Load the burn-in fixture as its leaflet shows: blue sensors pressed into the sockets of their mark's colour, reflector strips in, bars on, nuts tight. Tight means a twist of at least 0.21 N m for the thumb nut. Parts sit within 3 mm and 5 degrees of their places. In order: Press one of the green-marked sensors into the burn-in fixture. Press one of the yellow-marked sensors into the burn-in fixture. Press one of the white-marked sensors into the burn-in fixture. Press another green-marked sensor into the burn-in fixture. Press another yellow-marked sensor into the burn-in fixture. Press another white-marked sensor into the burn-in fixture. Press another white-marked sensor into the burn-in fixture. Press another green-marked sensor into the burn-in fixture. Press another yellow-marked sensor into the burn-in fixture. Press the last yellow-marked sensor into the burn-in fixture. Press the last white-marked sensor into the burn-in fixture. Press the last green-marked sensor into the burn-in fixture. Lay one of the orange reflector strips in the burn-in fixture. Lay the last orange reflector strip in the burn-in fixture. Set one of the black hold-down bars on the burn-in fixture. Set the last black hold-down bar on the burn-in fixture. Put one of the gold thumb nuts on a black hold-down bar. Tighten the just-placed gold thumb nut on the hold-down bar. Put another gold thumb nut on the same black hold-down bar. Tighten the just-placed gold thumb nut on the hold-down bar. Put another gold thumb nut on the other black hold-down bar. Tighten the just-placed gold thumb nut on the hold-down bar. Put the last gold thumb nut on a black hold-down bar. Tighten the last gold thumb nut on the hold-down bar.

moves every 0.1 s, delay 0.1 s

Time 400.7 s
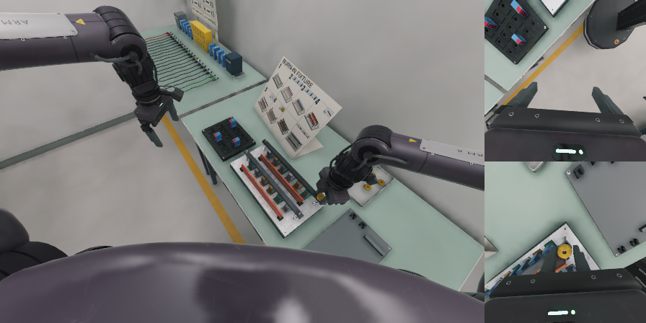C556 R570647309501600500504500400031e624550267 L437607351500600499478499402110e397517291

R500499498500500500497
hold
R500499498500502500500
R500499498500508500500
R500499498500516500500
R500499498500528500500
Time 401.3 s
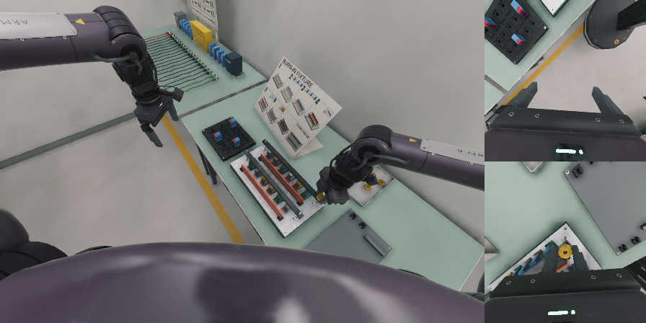C556 R570647309500600500498500400028e624550267 L437607351500600499478499402110e397517291

R500499498500538500500
R500499498500541500500
R500499498500541500500
R500499498500542500500e499500502
R500499498500542500500e498499503
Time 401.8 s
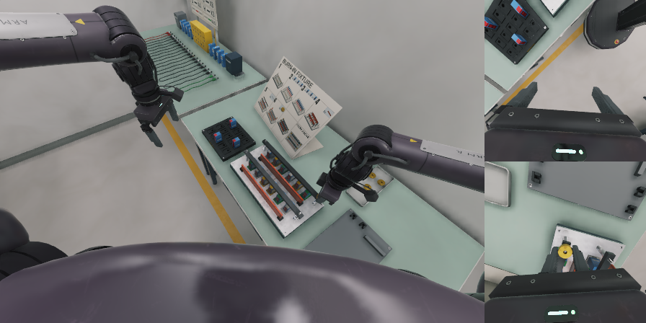C556 R570647309500600500437500423028e624552266 L437607351500600499478499402110e397516291

R500499498500542500500
R500499498500541500500
R500499498500541500500
R500499498499542500500
R500499498499542500500
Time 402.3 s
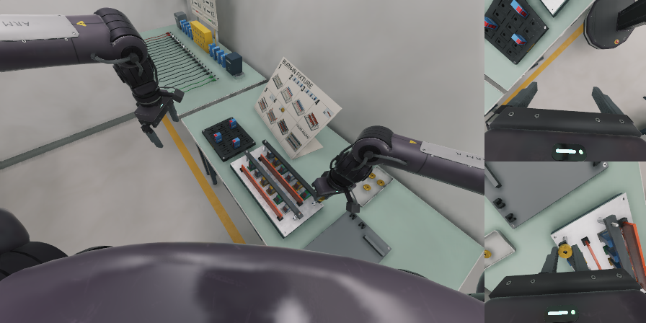C556 R570648309500600500400500491028e624553265 L437608351500600499478499402110e397517291

R500499498500541500500
R500499498500541500500
R500499498500541500500e499500502
R500499498500541500500e498499504
R500499498500542500500
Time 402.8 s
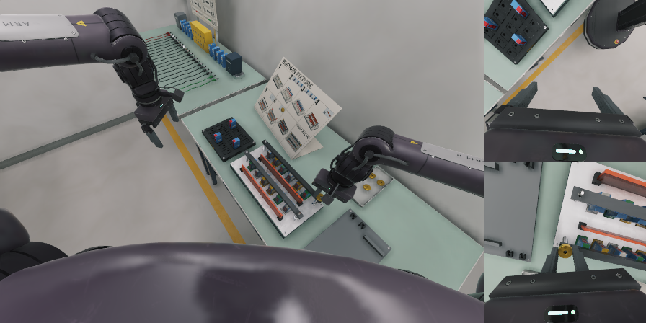C556 R571648309500600500424500565028e625554265 L437608351500600499478499402110e397517291

R500499498499542500500
R500499498499541500500
R500499498500541500500
R500499498500541500500
R500499498500541500500
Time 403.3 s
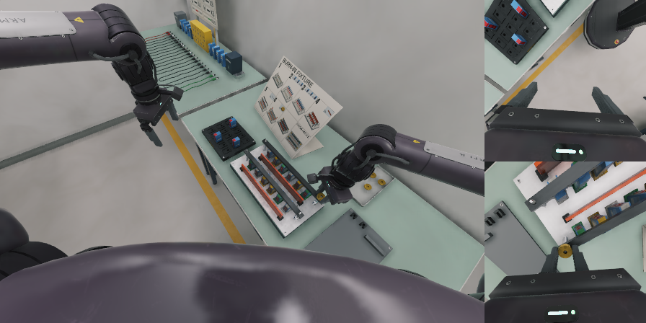C556 R571647309499600500494500600028e625554264 L437606351500600499478499402110e397516291

R500499498500541500500e498500503
R500499499500542500500
R500499499500541500500
R500499499500541500500
R500499499499542500500
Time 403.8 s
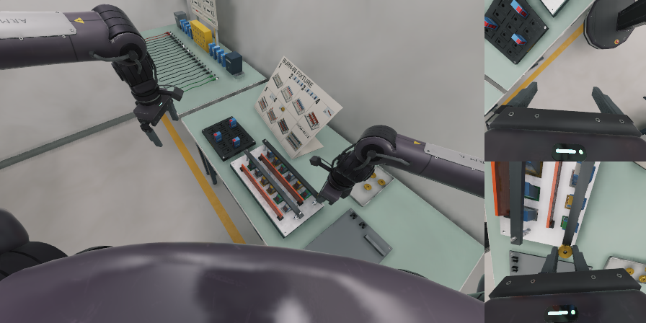C556 R571647309499600501567500574028e625555264 L437607351500600499478499402110e397516291

R500499499499542500500
R500499499500541500500
R500499499500541500500e499499502
R500499499500540500500
R500499499500532500500
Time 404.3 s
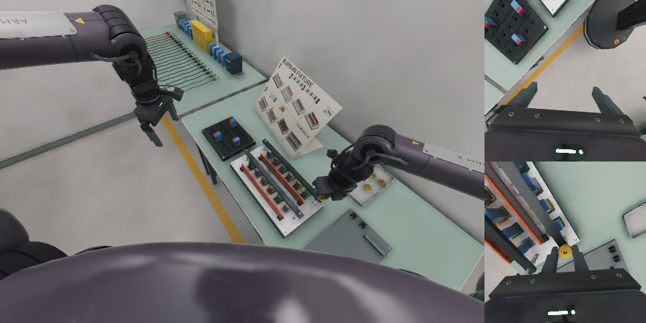C556 R571647309499600500600501504028e625557264 L437607351500600499478499402110e397516291

R500499499500521500500
R500499499500511500500
hold
hold
R500499499500500500510
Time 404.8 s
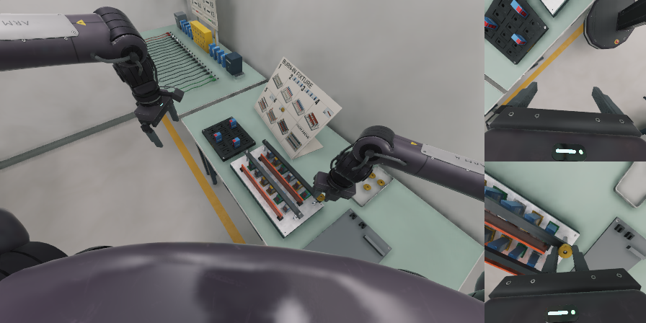C556 R571648309499600500595501469028e625558264 L437607351500600499478499402110e397517291

hold
hold
hold
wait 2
R500499499501498500500
R500499499501492500500
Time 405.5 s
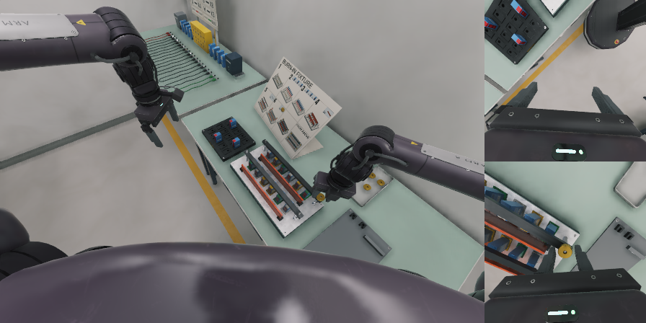C556 R571648309499600500595501469038e625558264 L437607351500600499478499402110e397517291

R500500498500483500500
R499500498500472500500
R499499499500463500500
R500499499500460499500
R500500499500459499500e499496505
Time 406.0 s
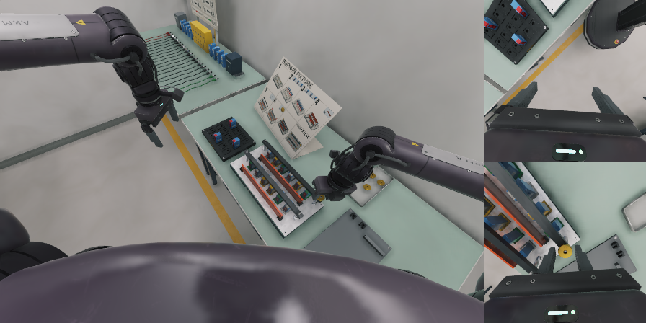C556 R571648309499600501600501510038e625558264 L437607351500600499478499402110e397517291

R499500499500459500500
R500499499500459500500
R500499498500458500500
R500499498500458500500
R500499499500459500500
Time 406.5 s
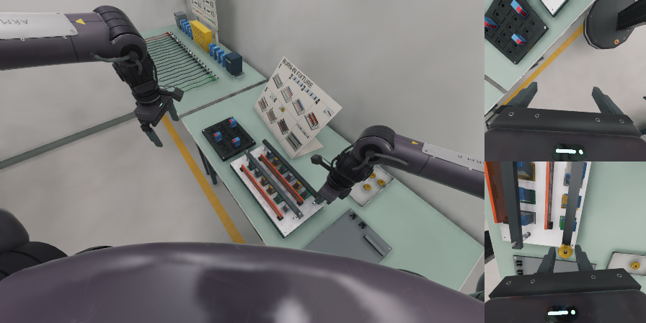C556 R571647309499600500563501578038e625556264 L437607351500600499478499402110e397516291

R500499499500459500500
R500500499500459500500e499496504
R500500499500459500500e499495504
R500499499500459500500
R500499498500459500500
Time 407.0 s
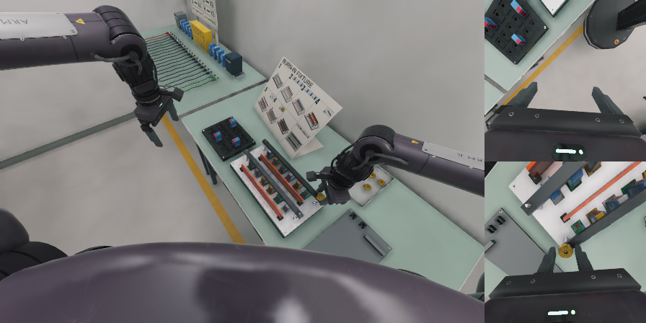C556 R571647309500600499488501599038e625555265 L437607351500600499478499402110e397517291

R500499498500459500500
R499499499500459500500
R499500499500459500500
R500500499501458500500e499496503
R500500500501458501500
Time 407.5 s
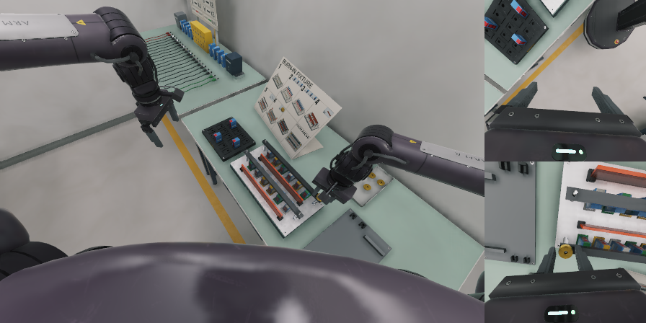C556 R571648309500600499421501561038e624555266 L437607351500600499478499402110e397517291

R500499499500459500500
R500499499500459500500
R500499499500459500500
R500500499500459500500
R499500499500459500500e498496505
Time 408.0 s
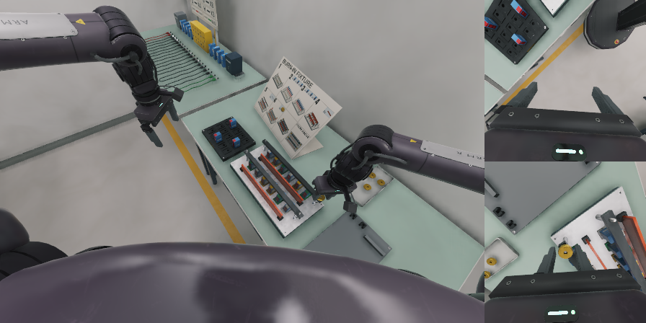C556 R571647309500600499401500486038e624553266 L437607351500600499478499402110e397517291

R499499499500459500500
R500498499500458500500
R500499498500458500500
R500500499500459500500
R500500499500459500500
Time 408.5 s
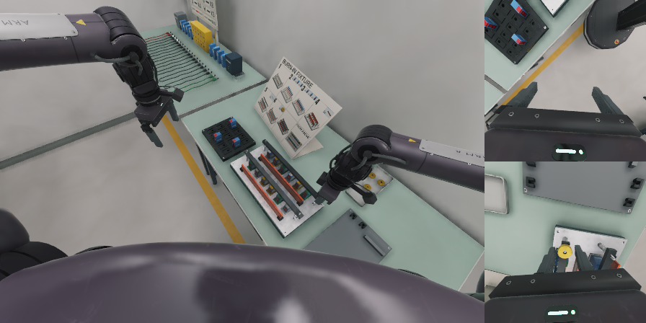C556 R570647309501600500441500419038e624552267 L437607351500600499478499402110e397517291

R500499499500461500500
R500499499500469500500e499495503
R500499499500478500500
R500499499500489500500
R500500499500497500500
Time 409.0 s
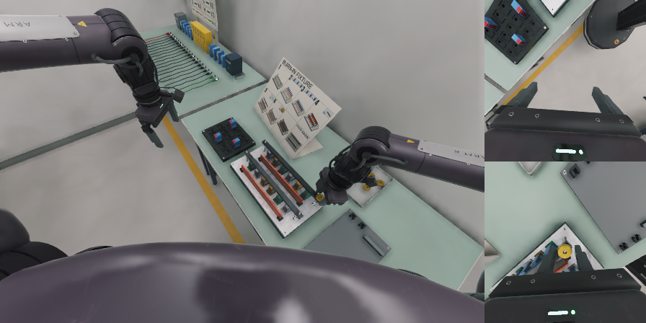C556 R571648309501600500501500400038e624551267 L437608351500600499478499402110e397517292

hold
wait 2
R500499499500500500497
hold
hold
R500500499500500500497
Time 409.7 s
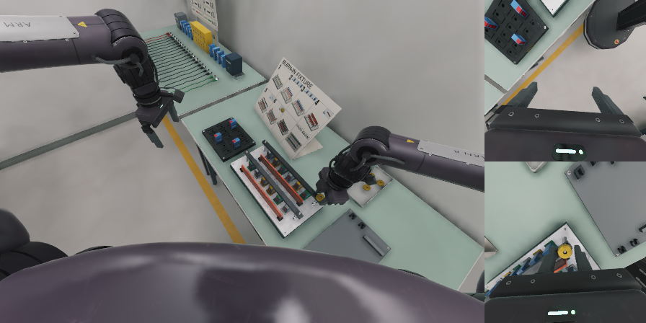C556 R571648309501600500504500400035e624551267 L437608351500600499478499402110e397517292

hold
R500499499500500500497
R500499499
R500499499501500500497
hold
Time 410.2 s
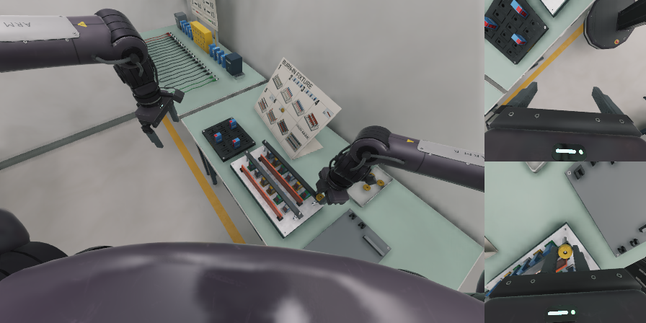C556 R571648309501600500504500400028e624551267 L437608351500600499478499402110e397517292

R500500499500500500497
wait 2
R500500499500501500500
R500499499500508500500
R500499499500517500500
R500499499500528500500
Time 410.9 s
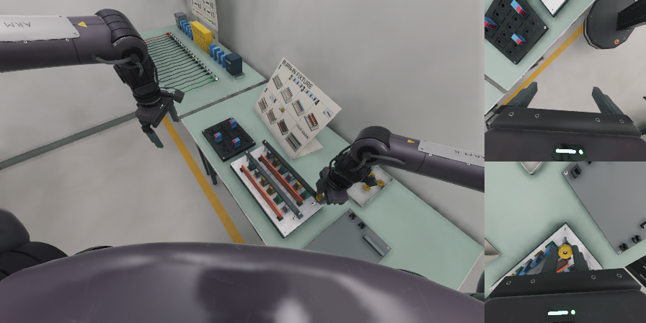C556 R571648309501600500495500400028e624551267 L437608351500600499478499402110e397517292

R500499499500537500500
R500499499500541500500
R500499499500541500500
R500500499500541500500
R500500499500541500500e499501502
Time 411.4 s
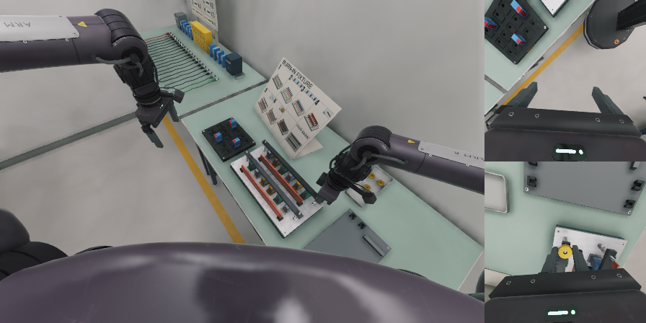C556 R571648309501600500431500428028e624553266 L437608351500600499478499402110e397517292

R500500499500542500500e499499503
R500500500500542500500
R500500500500541500500
R500500500500541499500
R500500499501541499500
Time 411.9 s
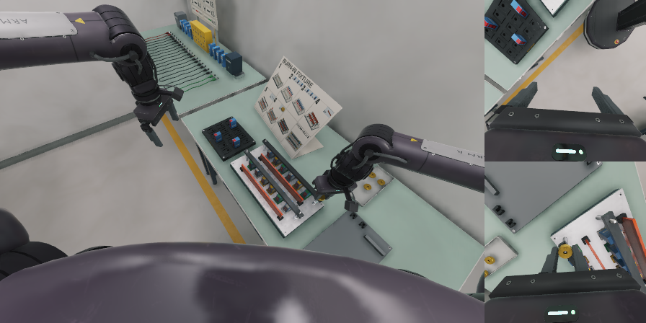C556 R571647309500600499400500500028e624552266 L437607352500600499478499402110e397516291

R500500499501541500500
R500500499500542500500
R500500499500541500500e499500502
R500500499500541500500
R500500499500542500500
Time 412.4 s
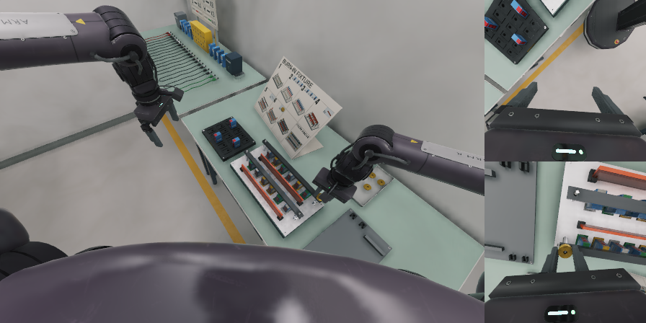C556 R571648310500600499430500571027e624554265 L437607352500600499478499402110e397517291

R500500499500541500500
R500500499500541500500
R500500499500541500500
R500500499500541500500
R500500499500542500500e499500502
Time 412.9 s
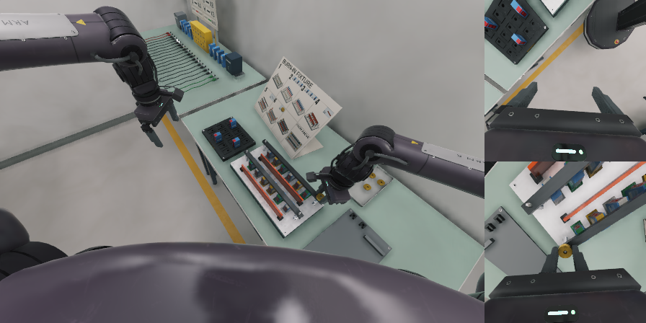C556 R571648310499600500501500600027e625556264 L437607351500600499478499402110e397517291

R500500499500542500500e499499503
R500500499500541500500
R499499499500541500500
R499499499500541500500
R500499499500539500500
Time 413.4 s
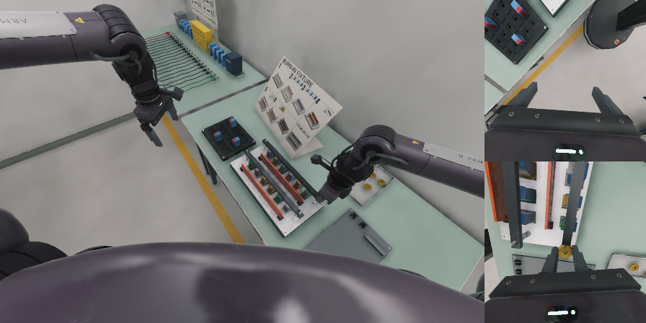C556 R571647309499600500578500563027e625556264 L437607351500600499478499402110e397516291

R500499499500530500500
R499499499500495500500
hold
hold
hold
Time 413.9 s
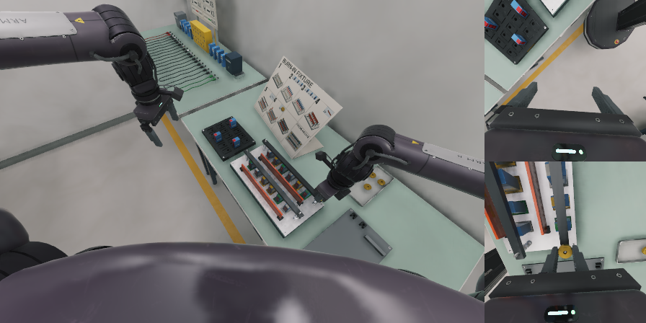C556 R571647309499600500584500554027e625556264 L437607351500600499478499402110e397516291

hold
R500499499500500500490
R500499499500500500490
R500499499500500500490
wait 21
R499499499500504500500
R499499499500510500500
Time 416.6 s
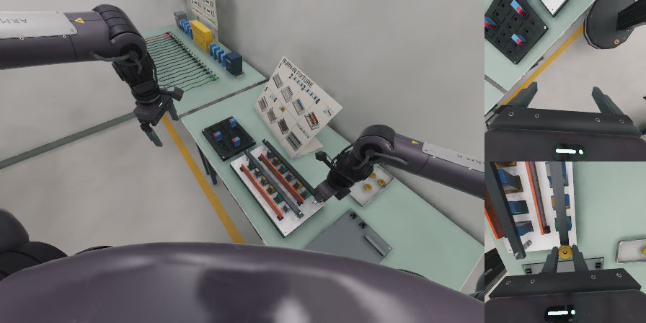C556 R571647309499600500584500554027e625557264 L437607351500600499478499402110e397516291

R499499499500514500500
R499499499500513500500
R499499499500509500500
R499499499500507500500
R499499499500500500500
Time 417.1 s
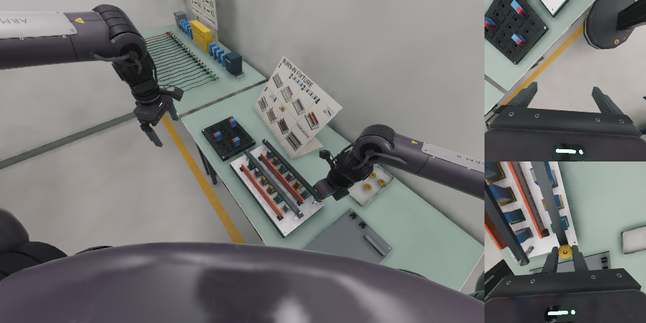C556 R571647309499600500592500538027e624557264 L437607351500600499478499402110e397516291

hold
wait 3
R499499499500500500515
hold
hold
hold
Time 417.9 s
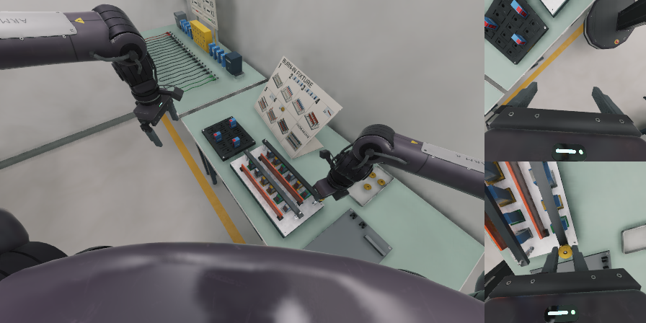C556 R571647309500600500593500538026e624557264 L437607351500600499478499402110e397516291

hold
hold
hold
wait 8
R500500499500499500500
hold
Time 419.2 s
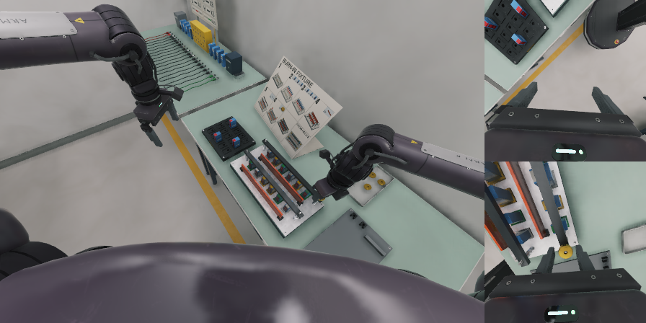C556 R571647309500600500593501538042e624557264 L437607351500600499478499402110e397516291

R501499498500499500500
hold
R500499499
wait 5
R500500499500500500492
hold
hold
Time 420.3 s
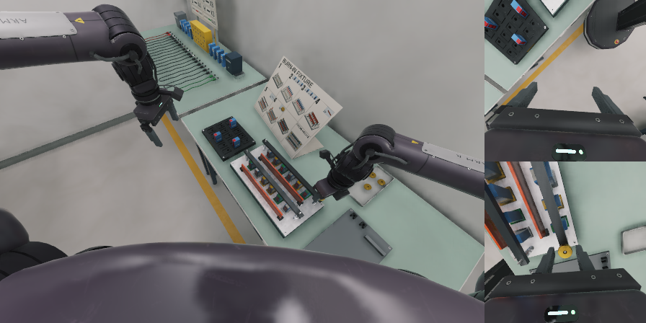C556 R571647309500600500592501539042e625557264 L437607351500600499478499402110e397516291

hold
R499499499501500500492
hold
R500499499500500500492
hold
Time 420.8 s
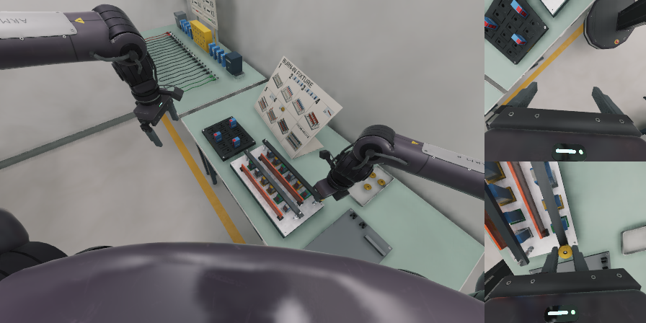C556 R571647309500600500592500539027e625557264 L437607351500600499478499402110e397516291

R500499499500500500492
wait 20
R500499499500501500500
R500499499500504500500
R500499499500508500500
R500499499500510500500
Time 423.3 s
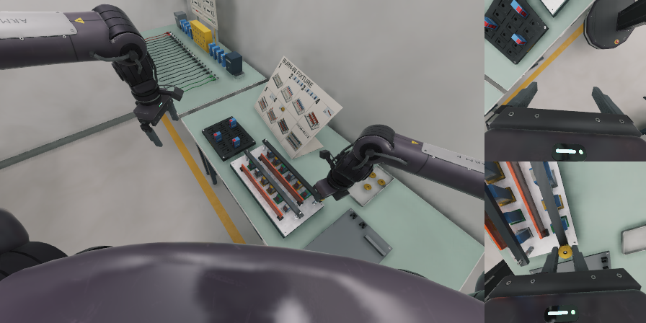C556 R571647309500600500593500537027e625557264 L437607351500600499478499402110e397516291

R500499499500497500500
hold
hold
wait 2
R500499499500499500515
hold
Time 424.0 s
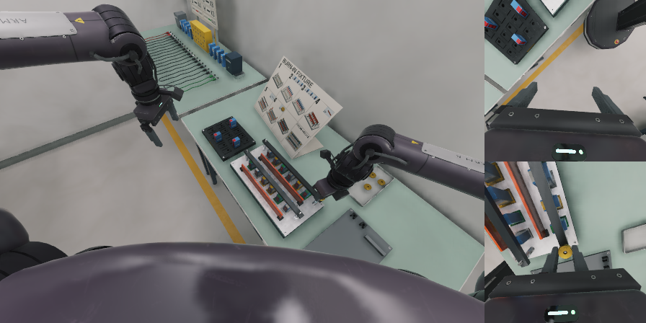C556 R571647309499600500593501537027e625557264 L437607351500600499478499402110e397516291

hold
hold
hold
hold
hold
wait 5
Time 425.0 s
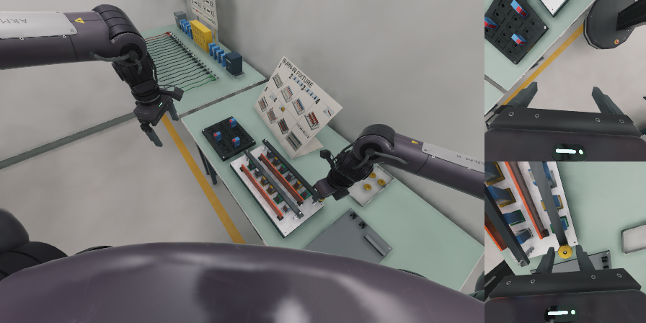C556 R571647309499600500593501537042e625557264 L437607351500600499478499402110e397516291

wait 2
R499498499
R499495499e499495504
R499491499500497500500e500492503
R500488499500494500500e500492502
R500485499500490500500e500490502
R502483499500486500500e501487501
